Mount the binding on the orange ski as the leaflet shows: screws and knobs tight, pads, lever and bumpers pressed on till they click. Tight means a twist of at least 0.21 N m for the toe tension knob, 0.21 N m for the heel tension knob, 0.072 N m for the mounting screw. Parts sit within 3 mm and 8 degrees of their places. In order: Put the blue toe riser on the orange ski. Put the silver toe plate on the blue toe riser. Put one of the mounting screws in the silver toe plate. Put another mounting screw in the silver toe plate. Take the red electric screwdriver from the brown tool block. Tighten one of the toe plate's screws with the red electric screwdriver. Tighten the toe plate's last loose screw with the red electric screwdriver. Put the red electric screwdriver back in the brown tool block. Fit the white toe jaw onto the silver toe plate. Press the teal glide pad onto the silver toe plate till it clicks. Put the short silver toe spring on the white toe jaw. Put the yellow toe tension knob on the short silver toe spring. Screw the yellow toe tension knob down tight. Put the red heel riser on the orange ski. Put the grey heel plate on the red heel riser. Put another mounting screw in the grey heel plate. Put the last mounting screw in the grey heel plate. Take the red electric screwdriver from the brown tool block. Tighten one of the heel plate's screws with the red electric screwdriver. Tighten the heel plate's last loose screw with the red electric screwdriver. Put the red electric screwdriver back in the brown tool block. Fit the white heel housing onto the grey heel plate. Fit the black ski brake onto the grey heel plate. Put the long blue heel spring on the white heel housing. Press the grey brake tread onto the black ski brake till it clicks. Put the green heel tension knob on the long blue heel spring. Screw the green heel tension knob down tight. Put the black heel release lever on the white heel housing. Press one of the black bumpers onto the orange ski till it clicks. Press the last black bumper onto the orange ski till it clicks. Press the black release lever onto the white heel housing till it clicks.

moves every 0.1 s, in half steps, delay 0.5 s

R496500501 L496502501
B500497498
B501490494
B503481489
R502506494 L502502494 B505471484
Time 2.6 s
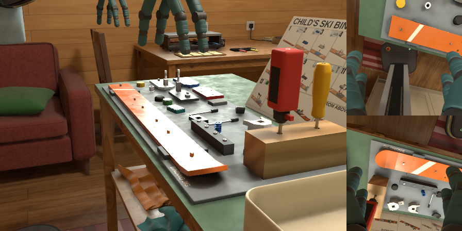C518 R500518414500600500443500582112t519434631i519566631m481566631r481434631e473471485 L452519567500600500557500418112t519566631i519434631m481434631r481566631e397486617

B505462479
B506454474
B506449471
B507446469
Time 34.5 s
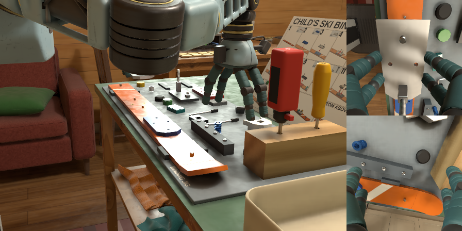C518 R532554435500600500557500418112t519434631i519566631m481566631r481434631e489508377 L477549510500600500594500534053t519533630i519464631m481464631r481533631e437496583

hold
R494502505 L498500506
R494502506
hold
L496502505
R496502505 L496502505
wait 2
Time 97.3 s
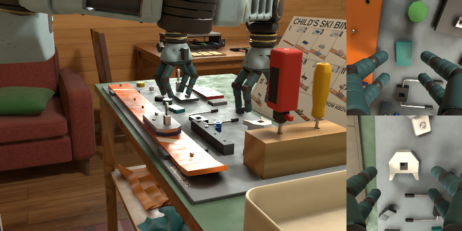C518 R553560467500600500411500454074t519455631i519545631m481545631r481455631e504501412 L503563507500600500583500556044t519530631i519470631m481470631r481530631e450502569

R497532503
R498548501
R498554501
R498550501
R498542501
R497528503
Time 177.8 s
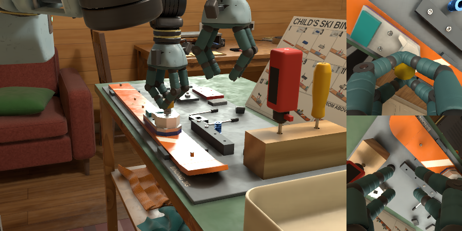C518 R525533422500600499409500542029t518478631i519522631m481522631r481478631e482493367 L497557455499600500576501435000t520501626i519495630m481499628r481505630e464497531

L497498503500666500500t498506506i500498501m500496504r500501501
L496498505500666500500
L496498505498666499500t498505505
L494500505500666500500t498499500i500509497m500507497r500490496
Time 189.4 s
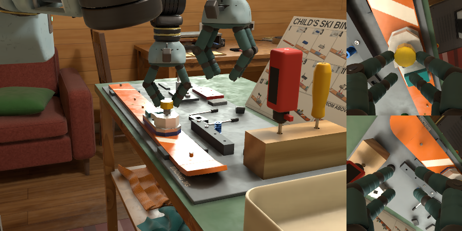C518 R525533422500600499409500542029t518478631i519522631m481522631r481478631e482493367 L498556460500600500400500500027t518522631i519479631m481483631r481514631e464496536

L499502504500514500500m500505500
L501502504500528500500m500505500
L503502505500538500500t500493498i500510497m500509496r500490495
L503502503501542498500t500481493i500528488m500525484r500473483
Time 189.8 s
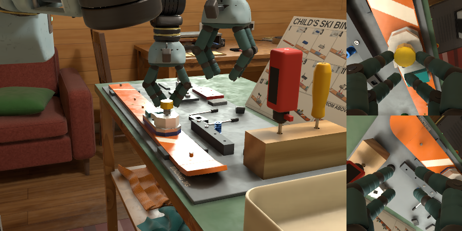C518 R525533422500600499409500542029t518478631i519522631m481522631r481478631e482493367 L498556460500600500400500500027t518522631i519479631m481489631r481508631e464496536

L503502503501544498500t500471486i500541475m500537469r500461467
L503500503500544500500t500470484i500543471m500539466r500459463
L504500501500546500500m500539466
L504500501500546500500
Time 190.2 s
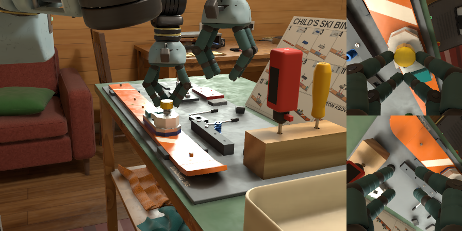C518 R525533422500600499409500542029t518478631i519522631m481522631r481478631e482493367 L498556460499600500401499511026t518521631i519479631m481493632r481506632e464496535

L504500501500546500500
L504500501500544500500
L501500502500534500500
hold
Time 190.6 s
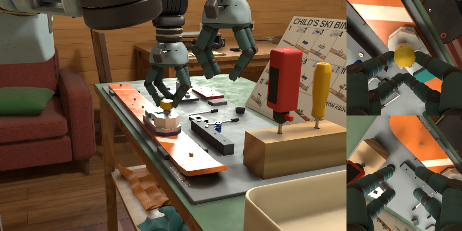C518 R525533422500600499409500542029t518478631i519522631m481522631r481478631e482493367 L499556460500600500405500531020t519519630i519482630m481495630r481504631e464495535

hold
hold
hold
Li501543470
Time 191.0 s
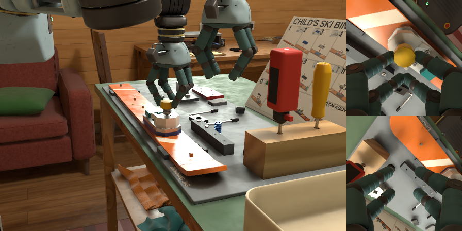C518 R525533422500600499409500542029t518478631i519522631m481522631r481478631e482493367 L500556459500600500414499552021t520519630i519482630m481495630r481504631e464495534

Lt499477490i501535480m500531477r500467475
Lt499492497i500513495m500512494r500487493
Lt500501500i500499500m500499500r500501500
Lt499503500i500497500m500497500r500503500
Lt499504500i500495500m500495500r500505500
Lt499513500i500487500m500480500r500523500
Lt498514500i500487500
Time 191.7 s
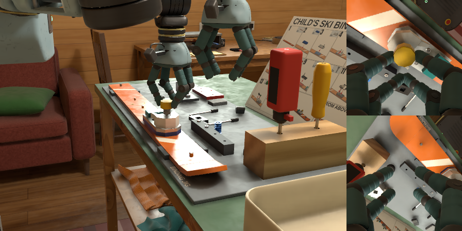C518 R525533422500600499409500542029t518478631i519522631m481522631r481478631e482493367 L500556459500600501417500556021t521519630i519482631m481494630r481504631e464495533

Lt499508501i500493500m500484500
Lt499498501i500500501m500492500
Li500503500m500496500
hold
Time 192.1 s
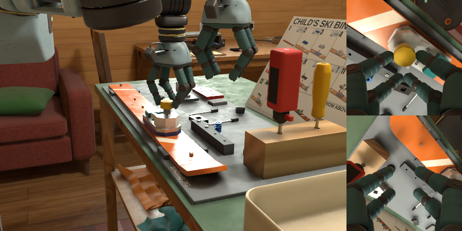C518 R525533422500600499409500542029t518478631i519522631m481522631r481478631e482493366 L500556459500600500418499557030t520523630i519477631m481490631r481508631e464495533

hold
hold
hold
hold
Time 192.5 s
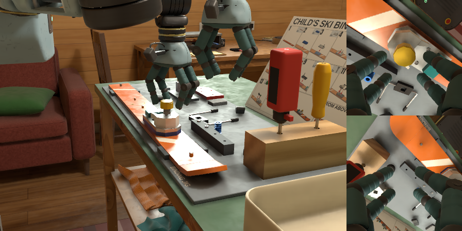C518 R525533422500600499409500542029t518478631i519522631m481522631r481478631e482493367 L500556459500600500418499558047t519532631i519469631m481473631r481528631e464495533

hold
L498500508t500506500i500494500m500494500r500506500
L502490521500494500500t500515500i500485500m500485500r500515500
L509480545500488500500
L522486586498476499500m500489500
L535498626498464499500
L543510655500454500500
L549516670500448500500
L549518676502446501500
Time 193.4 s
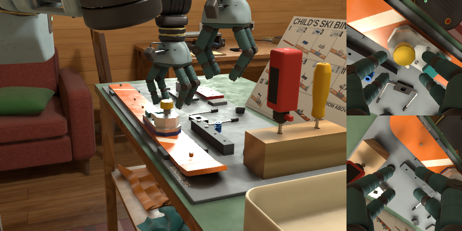C518 R525533422500600499409500542029t518478631i519522631m481522631r481478631e482493367 L500556460500600500418499557052t519535631i519467631m481467631r481533631e464495534

L549518676502446501500
L548518678502446501500
L548520678500448500500
L548520678501448498500
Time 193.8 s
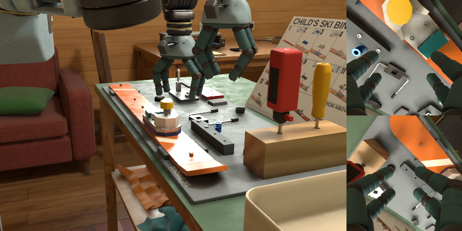C518 R525533422500600500409500542029t518478631i519522631m481522631r481478631e482493367 L506554475500600499410500543071t519544631i519456631m481457631r481543631e462494546

L549520676501448498500
L548518673502448499500
L546518665502450501500
L537514641502458501500
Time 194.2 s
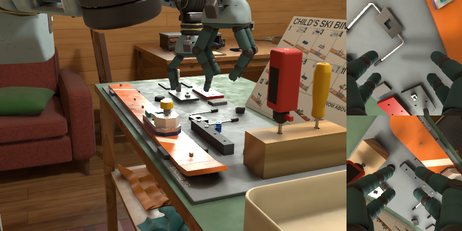C518 R525533422500600500409500542029t518478631i519522631m481522631r481478631e482493366 L514557501499600500401500516072t519544631i519456631m481456631r481543631e456496560

L528512607502468499500
L515506567502480499500
hold
L500502513
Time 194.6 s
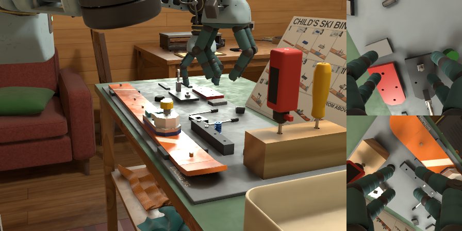C518 R525533423500600499409500542029t518478631i519522631m481522631r481478631e482493366 L524560532500600499401500484072t519544631i519456631m481456631r481544631e451497568

hold
hold
hold
L497518503
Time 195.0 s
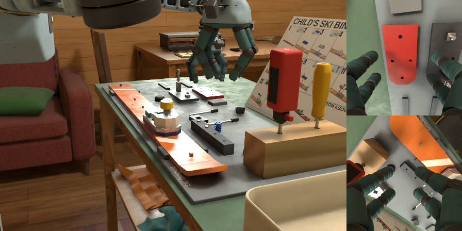C518 R525533423500600499409500542029t518478631i519522631m481522631r481478631e482493366 L528561547499600500405499468072t519544631i519456631m481456631r481544631e451498568

L497534503
L497550503
L495556503
L495550503
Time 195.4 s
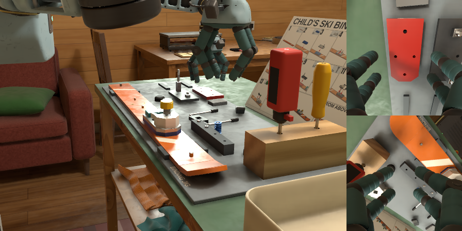C518 R525533422500600499409500542029t518478631i519522631m481522631r481478631e482493366 L529561549500600500406500466072t519544631i519456631m481456631r481544631e452498567

L496542501
L496526501
L496516501
hold
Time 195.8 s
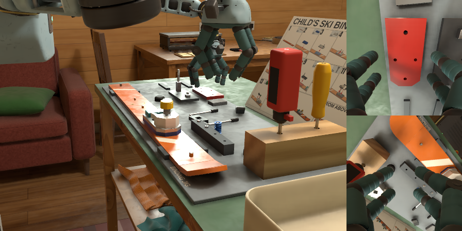C518 R525533422500600499409500542029t518478631i519522631m481522631r481478631e482493366 L529566549499600500406500467072t519544631i519456631m481456631r481544631e452500567

Lt500495500i500506500m500506500r500495500
Lt500489500i500512500m500512500r500489500
Lt500489500m500511500r500489500
Lt500492499i500513499m500512499r500488499
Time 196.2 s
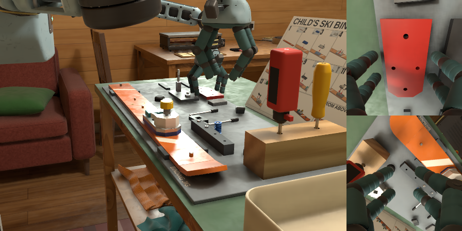C518 R525533422500600499409500542029t518478631i519522631m481522631r481478631e482493366 L529572549499600500406500467072t519544631i519456631m481456631r481544631e452503565

Lt500483496i500529493m500528493r500471493
Lt500471491i500545482m500545482r500455482
Lt500469490i500548479m500547479r500453479
Lt500472492i500545482m500545482r500456482
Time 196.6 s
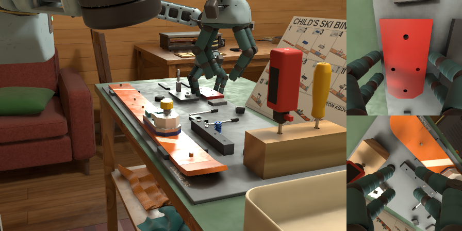C518 R525533422500600499409500542029t518478631i519522631m481522631r481478631e482493366 L529573549500600500406500467057t519537631i519463631m481464631r481537631e452504565

Lt500475493i500542484m500541484r500460485
Lt500477494i500539486m500538486r500463487
Lt500479495i500537488m500536488r500465489
Lt500480496i500535489m500535489r500466490
Lm500534489r500467490
hold
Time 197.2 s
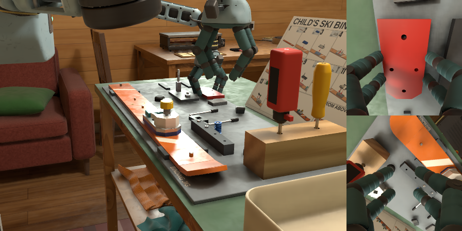C518 R525533422500600499409500542029t518478631i519522631m481522631r481478631e482493366 L529573549500600500406500467053t519535630i519465631m481465631r481535631e452504565

hold
R492512519500510500500 L494484500
R488528534500522500500 L494462500
R480550559500540500500 L494426500
R476570580500556500500 L489396497
R468586597502570501500 L469382478
R465594607502578501500 L442386457
R465594607502578501500 L411414429
R465588600502574501500 L384448408
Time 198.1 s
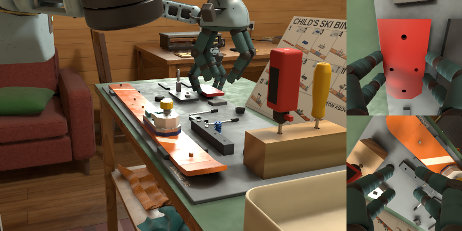C518 R524535425500600499412500548029t518478631i519522631m481522631r481478631e483494367 L529570549500600500406500467053t519535630i519465631m481465631r481535631e452503566

R471574583502560499500 L367476395
R478556564502546499500 L360494390
R486536540502528499500e495506494 L364512392
Re489498482 L372530398
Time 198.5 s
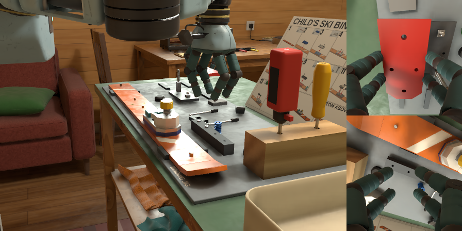C518 R520548439500600499435501576029t518478631i519522631m481522631r481478631e488498373 L524552545501600501406501467053t519534630i519465631m481465631r481535631e449495571

L397554420
R496502505500502500500 L423572443
L452582466
L474578484
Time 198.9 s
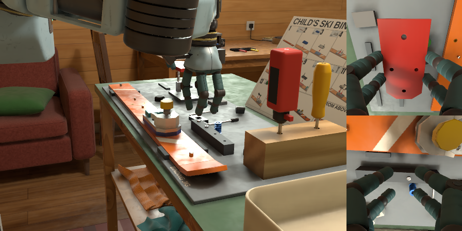C518 R516558451500600500462500593029t518478631i519522631m481522631r481478631e494504383 L505548529501600501406502467053t519535630i519465631m481465631r481535631e441492579

L487558494
L492534500
L495514503498500499500
hold
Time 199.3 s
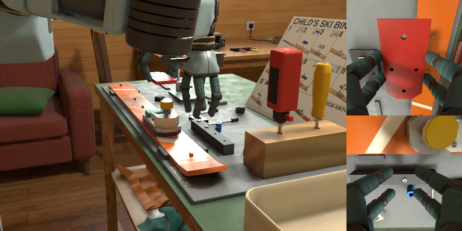C518 R516560452500600500466500594029t518478631i519522631m481522631r481478631e495504384 L490555516501600501406501466053t519535630i519465631m481465631r481535631e439494581

hold
hold
hold
hold
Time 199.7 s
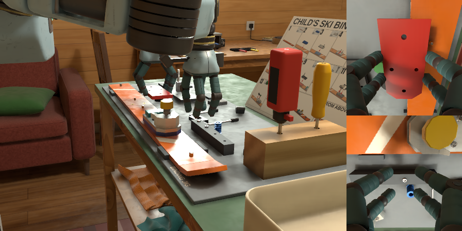C518 R516560453500600500466500594029t518478631i519522631m481522631r481478631e495504384 L488564515500600501406500467053t519535630i519465631m481465631r481535631e440498580

hold
L499502504
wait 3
L482506505
L465510504501500498500
L448512505
L440514505502500499500
L440514505
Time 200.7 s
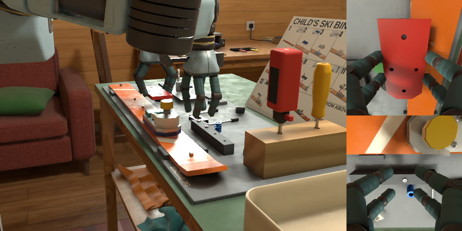C518 R516560452500600500466500594029t518478631i519522631m481522631r481478631e495504384 L488564515500600500406500466053t519535630i519465631m481465631r481535631e440499580

R499502504 L448514505e519496487
L465514506
L480514504
L491514503
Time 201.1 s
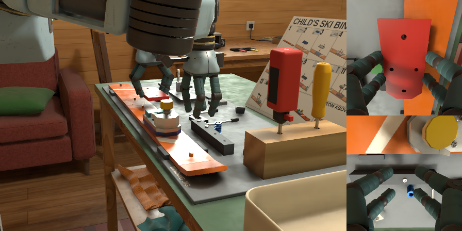C518 R516560452500600500466500594029t518478631i519522631m481522631r481478631e495504384 L484565515501600500406501466053t519535630i519465631m481465631r481535631e438499582

L495514503
L497516503
L497518503
hold
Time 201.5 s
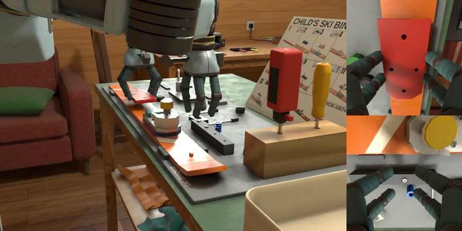C518 R516560453500600500466500594029t518478631i519522631m481522631r481478631e495504384 L476567515501600501406501467053t519535630i519465631m481465631r481535631e434499585

L499510504
hold
R497502503
hold
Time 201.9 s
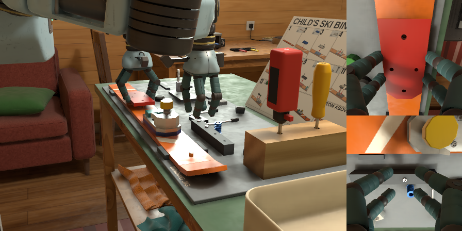C518 R516560453500600500466500594029t518478631i519522631m481522631r481478631e495504384 L476569515501600501406501467053t519535630i519465631m481465631r481535631e434500584

hold
L497506503
L497510503
hold
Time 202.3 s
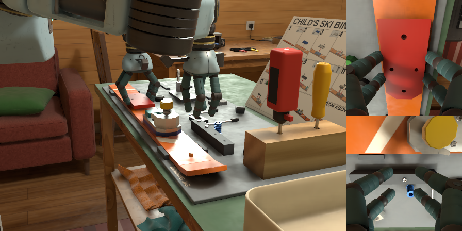C518 R516560453500600500466500594029t518478631i519522631m481522631r481478631e495504384 L476570515501600501406501467053t519535630i519465631m481465631r481535631e435500584

hold
hold
hold
R497510503 Lt500486497i500527493m500526493r500475494
R497518503 Lt500495500i500509499m500509499r500491499
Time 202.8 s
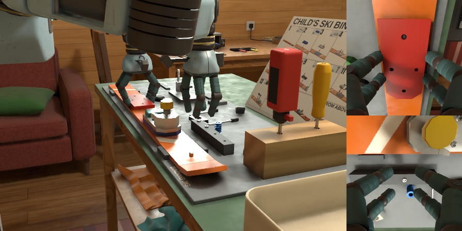C518 R516560453500600500466500594029t518478631i519522631m481522631r481478631e495504384 L476571515501600501406501467053t519535630i519465631m481465631r481535631e435500584

R497520503 Lt500501500i500499500m500499500r500501500
L499498504t500503500i500497500m500497500r500503500
L502480507t500505500i500495500m500495500r500505500
L512460514t500502500i500498500m500498500r500502500
L541450538t500507500i500493500m500493500r500507500
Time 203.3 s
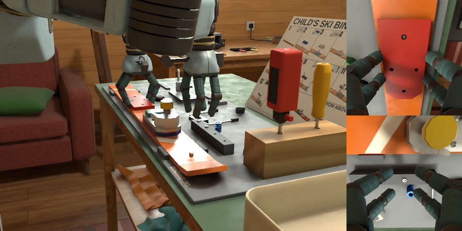C518 R516560453500600500466500594029t518478631i519522631m481522631r481478631e495504384 L475571515501600501406501467053t519535630i519465631m481465631r481535631e435501584

L571454561
L598470582i500495500
L615484596
L618494599498500499500
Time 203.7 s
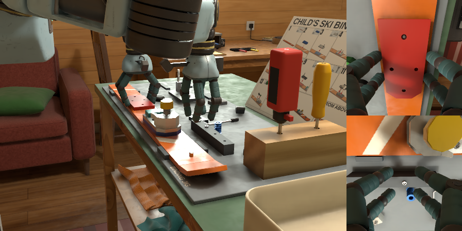C518 R516562453500600500466500594029t518478631i519522631m481522631r481478631e495505384 L476570515500600501406501467061t519539631i519461631m481461631r481539631e434500584

L615498596
L597500580498500499500
L573500562
L544502541
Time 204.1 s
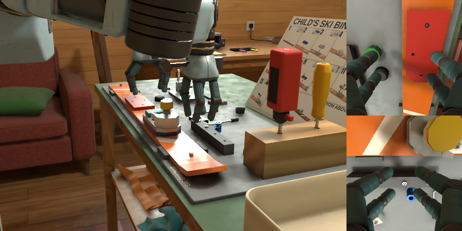C518 R516562453500600500466500594029t518478631i519522631m481522631r481478631e495505384 L487563524500600501406501467072t519544631i519456631m481456631r481544631e434497585

hold
L507502511
hold
hold
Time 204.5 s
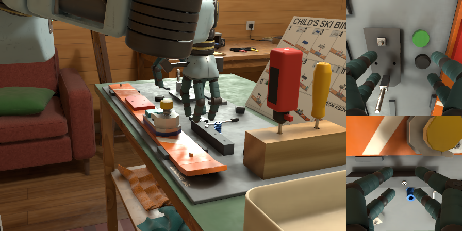C518 R516562453500600500466500594029t518478631i519522631m481522631r481478631e495505384 L503562536499600500406499466073t519545631i519455631m481455631r481544631e437497583

hold
L497518503
L497534503
L497550503
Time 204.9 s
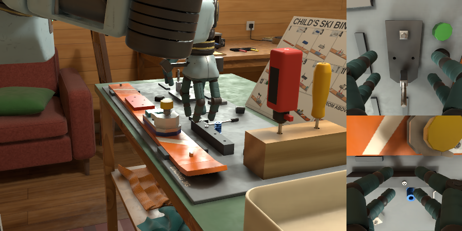C518 R516562453500600500466500594029t518478631i519522631m481522631r481478631e495505384 L509562541500600500406500466073t519545631i519455631m481455631r481544631e439498581

L498556501
L498552501
L498542501
L498528501
hold
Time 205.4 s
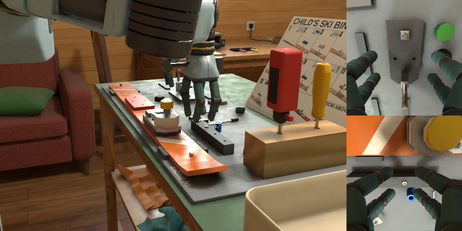C518 R516562453500600500466500594029t518478631i519522631m481522631r481478631e495505384 L509565541500600500406500466073t519545631i519455631m481455631r481544631e439499581

hold
L497504503t500493501i500506500m500506500r500494500
Lt500487501i500512500m500512500r500488500
Li500512500m500512500r500488500
